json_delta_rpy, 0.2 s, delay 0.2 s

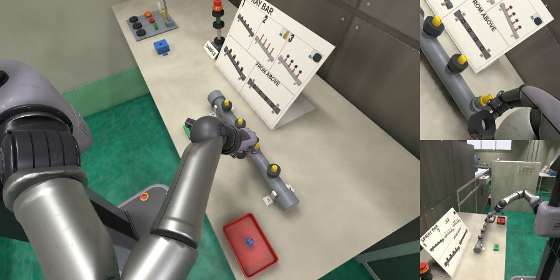R 432 -247 114, -1 0 -100, 100 1 -1, 27, tips 13 19 104, 20 60 105, 4 59 104, -9 35 48. Base. Camera 231 -478 629, 25 50 -83, 83 -55 -8

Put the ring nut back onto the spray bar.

{"arm": {"position": {"x": 8.2, "y": 0.5, "z": 0.8}, "grip": 0.16}}
